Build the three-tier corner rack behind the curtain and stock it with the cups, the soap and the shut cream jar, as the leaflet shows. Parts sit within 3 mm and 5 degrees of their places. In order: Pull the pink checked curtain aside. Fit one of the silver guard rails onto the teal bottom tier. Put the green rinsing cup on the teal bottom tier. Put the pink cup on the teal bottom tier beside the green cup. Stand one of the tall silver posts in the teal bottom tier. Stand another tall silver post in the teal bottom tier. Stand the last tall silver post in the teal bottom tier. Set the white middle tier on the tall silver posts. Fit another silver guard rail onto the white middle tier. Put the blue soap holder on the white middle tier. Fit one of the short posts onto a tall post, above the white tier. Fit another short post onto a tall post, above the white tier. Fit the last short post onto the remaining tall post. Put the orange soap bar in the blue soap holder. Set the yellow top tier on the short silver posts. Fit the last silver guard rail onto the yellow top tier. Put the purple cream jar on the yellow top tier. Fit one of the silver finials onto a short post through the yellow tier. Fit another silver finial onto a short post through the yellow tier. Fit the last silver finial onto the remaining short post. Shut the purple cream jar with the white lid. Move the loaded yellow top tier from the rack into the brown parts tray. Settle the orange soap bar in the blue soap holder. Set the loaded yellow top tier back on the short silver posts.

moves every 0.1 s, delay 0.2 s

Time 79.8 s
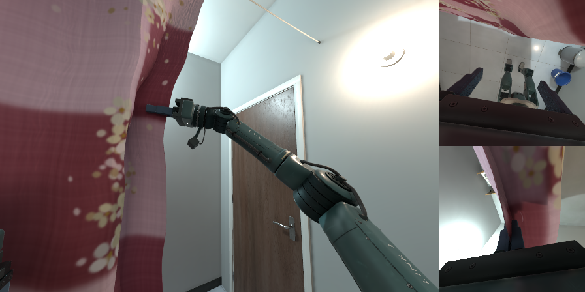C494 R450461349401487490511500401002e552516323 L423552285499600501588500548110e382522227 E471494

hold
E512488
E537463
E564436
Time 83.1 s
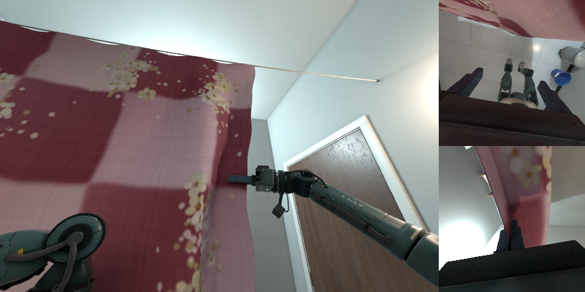C473 R510472365403490523477499403002e588527302 L448560311499600501599500516110e390530271 E491474

R512502503499500499540
R504500501500500500540
R500499500501500500540
R500500500500500500540
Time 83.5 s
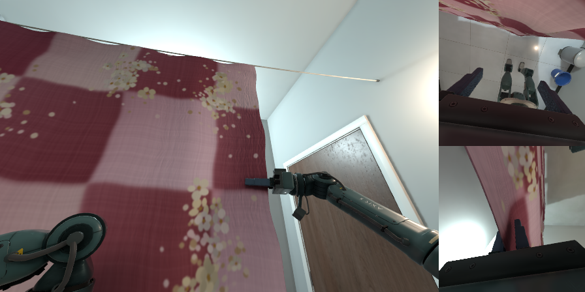C473 R522474367403492523477499403017e591529301 L448560311499600501599500516110e390530270 E491474

R500500500500500500540
R500499500500500500533
hold
hold
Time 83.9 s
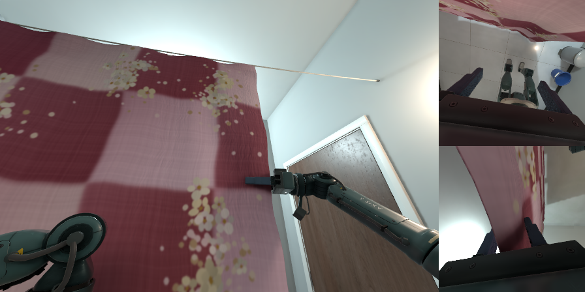C473 R522473367403492522477500403053e591529301 L448560311499600501599500516110e390530271 E491474

hold
R501501500
R508502500500501500500
R518503500500502500500
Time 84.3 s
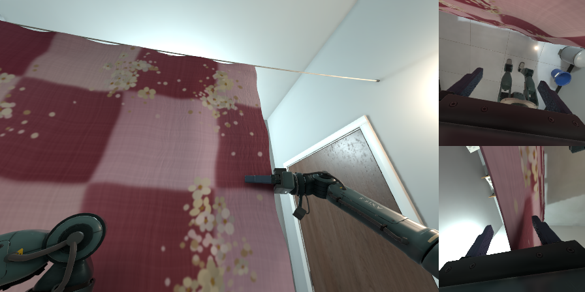C473 R522473367403492523477500403077e591528301 L448560311499600501599500516110e390530271 E491474

R531503500500503500500
R541503499500503500500e518503489
R546503499500503500500e518503488
R546503500500504500500
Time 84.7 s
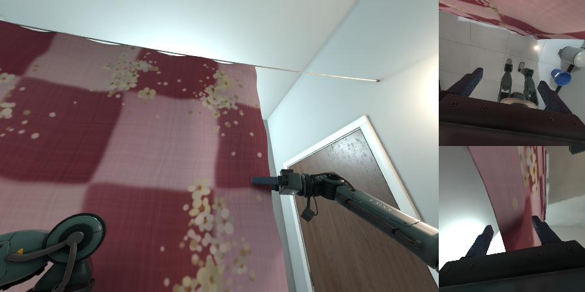C473 R529474367404492525475500403077e595530300 L448560311500600501599500516110e390530271 E491474

R542504500500504500500
R538506498500503499500
R529510495502502495500
R520513491504501491500
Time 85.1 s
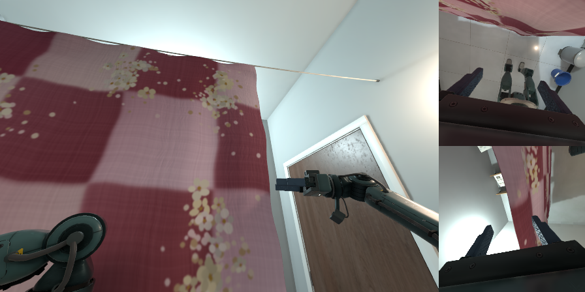C473 R548476367405491530470500405077e602532295 L448560311499600501599500516110e390530271 E491474

R509516488506499488500
R503517487507499486500
R499518487507499485500
R499518486507499484500
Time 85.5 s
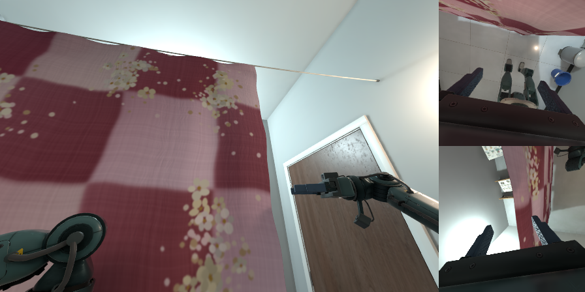C473 R557481363405500531469508405077e606533292 L448560311499600501599500516110e390530271 E491474

R500517486507498484500
R501517486507498485500
R501517487507499485500
R500517487507499484500
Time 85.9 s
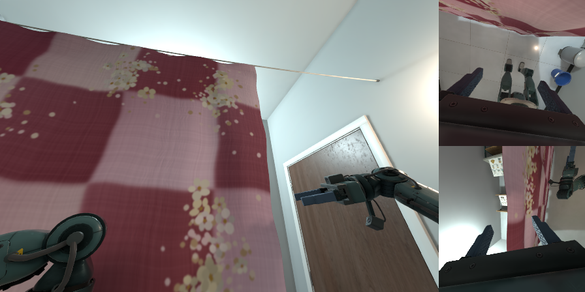C473 R557488358407518531474525407077e609533289 L448560311499600501599500516110e390530271 E491474

R501516488506498485500e505496491
R501516488506498485500
R502516488507499485500
R503517489507499484500
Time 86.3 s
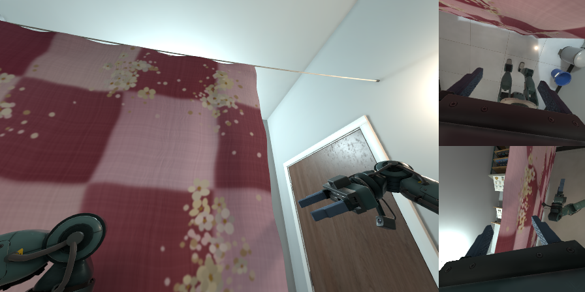C473 R557496352412535532483539410077e612532285 L448560311499600501599500516110e390530271 E491474

R503517488507499484500
R501517488507498485500
R502517487507498485500
R502516488507499485500
